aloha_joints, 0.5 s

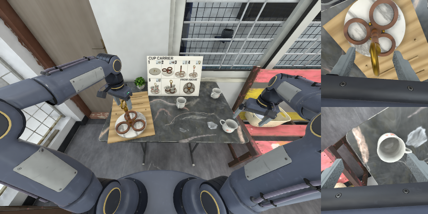R joints -14 10 -48 90 -10 73 -6, 372 -455 436, 0 0 -100, 42 91 0, 110. L joints -7 15 11 90 -22 83 -5, 434 190 484, 0 0 -100, 44 90 0, 65. Torso joints 355. Base. Head 0 48. Camera 51 -1 897, 67 0 -75, 0 -100 0
[-0.121, 0.254, 0.187, 1.565, -0.383, 1.446, -0.079, 0.59, -0.252, 0.169, -0.843, 1.572, -0.175, 1.268, -0.106, 1.00, 0.355, 0.000, 0.000, 0.000, -0.002, 0.839]

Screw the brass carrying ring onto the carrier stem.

[-0.246, 0.252, 0.032, 1.564, -0.348, 1.436, 1.123, 0.59, -0.252, 0.169, -0.843, 1.572, -0.175, 1.268, -0.107, 1.00, 0.355, 0.000, 0.000, 0.000, 0.001, 0.839]
